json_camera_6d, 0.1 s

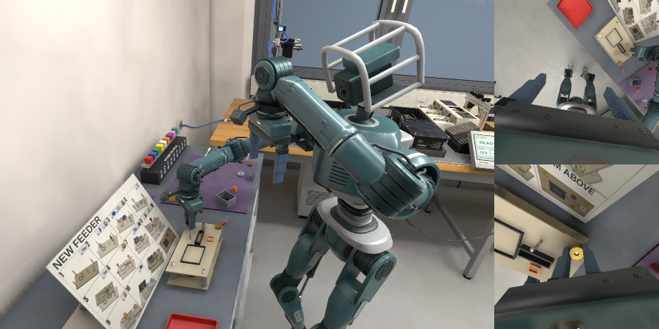R -205 212 1132, -6 88 48, -59 -41 69, 23. L 42 1 724, -5 87 48, -41 -46 79, 110. Base. Camera 824, 5 -87 -48
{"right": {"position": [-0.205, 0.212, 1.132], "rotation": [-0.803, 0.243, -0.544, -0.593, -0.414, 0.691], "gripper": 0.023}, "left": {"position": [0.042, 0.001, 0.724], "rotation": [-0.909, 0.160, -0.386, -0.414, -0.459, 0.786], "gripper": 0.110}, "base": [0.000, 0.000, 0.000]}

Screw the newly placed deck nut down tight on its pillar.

{"right": {"position": [-0.202, 0.212, 1.132], "rotation": [-0.982, 0.045, -0.182, -0.181, -0.483, 0.857], "gripper": 0.018}, "left": {"position": [0.043, 0.001, 0.724], "rotation": [-0.909, 0.159, -0.386, -0.414, -0.459, 0.786], "gripper": 0.110}, "base": [0.000, 0.000, 0.000]}
